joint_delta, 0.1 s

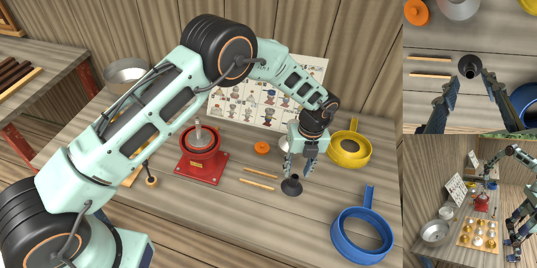R joints 39 61 -9 75 12 45 -62, 459 -417 88, 0 0 -100, 17 -98 0, 48. Torso joints 408. Base. Camera -82 -286 815, 65 20 -73, 23 -97 -7

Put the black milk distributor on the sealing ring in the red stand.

R502532504482502484502500
